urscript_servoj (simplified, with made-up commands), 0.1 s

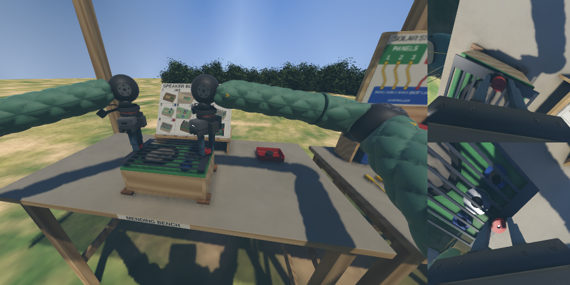R joints 103 24 -81 111 -74 99 -140, 615 65 150, 0 0 -100, 76 -64 0, 36. L joints 112 65 -91 118 107 -101 154, 635 339 149, 0 0 -100, 99 16 0, 36. Torso joints 455. Camera 153 10 397, 90 6 -42, 7 -100 0
right: servoj([1.8005, 0.4187, -1.4104, 1.9414, -1.2878, 1.7244, -2.4504])
right: rq_move(172)
left: servoj([1.9534, 1.1269, -1.5967, 2.0596, 1.8617, -1.7706, 2.6898])
left: rq_move(172)
set_torso([0.455])

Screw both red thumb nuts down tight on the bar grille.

right: servoj([1.8011, 0.4190, -1.4099, 1.9422, -1.2858, 1.7255, -2.4503])
right: rq_move(207)
left: servoj([1.9534, 1.1285, -1.5952, 2.0626, 1.8564, -1.7670, 2.6910])
left: rq_move(207)
